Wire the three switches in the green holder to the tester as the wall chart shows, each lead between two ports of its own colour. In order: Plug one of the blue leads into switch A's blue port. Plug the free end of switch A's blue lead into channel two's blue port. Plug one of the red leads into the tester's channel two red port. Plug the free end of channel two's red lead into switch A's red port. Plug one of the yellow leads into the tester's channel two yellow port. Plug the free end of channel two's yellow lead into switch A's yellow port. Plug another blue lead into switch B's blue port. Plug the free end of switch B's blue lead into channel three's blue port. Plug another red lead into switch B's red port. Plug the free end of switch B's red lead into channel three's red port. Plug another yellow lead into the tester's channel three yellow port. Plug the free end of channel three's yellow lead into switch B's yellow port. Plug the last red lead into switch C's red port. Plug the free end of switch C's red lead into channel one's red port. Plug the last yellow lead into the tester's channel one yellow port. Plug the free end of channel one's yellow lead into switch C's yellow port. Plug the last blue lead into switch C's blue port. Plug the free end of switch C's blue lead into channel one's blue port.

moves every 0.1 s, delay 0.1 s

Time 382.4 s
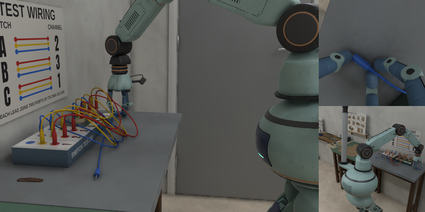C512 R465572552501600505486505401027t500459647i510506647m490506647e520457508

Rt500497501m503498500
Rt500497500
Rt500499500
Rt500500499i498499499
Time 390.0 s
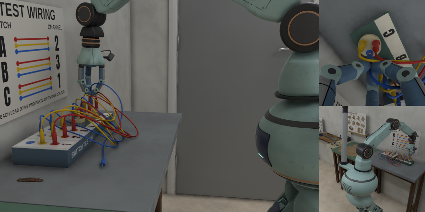C512 R443547523494600501537504407000t500489646i506504646m495504646e518447491

R498503500
R499503501
R499503500
R499503500
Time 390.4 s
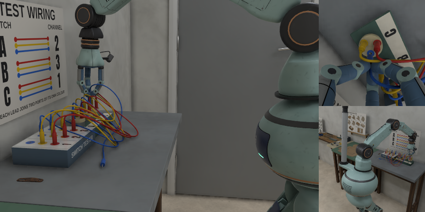C512 R442549524494600501537504407000t500489646i506504646m495504646e517448491

R499503500
R499503501
R499503501
R498504502
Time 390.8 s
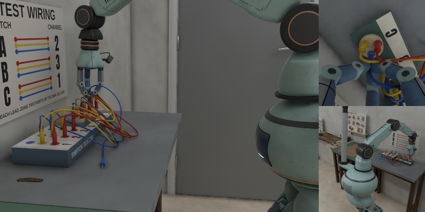C512 R442550524494600501537504407000t500489646i506504646m495504646e517448492

R498505501
R499507501
R499511500
R499513500
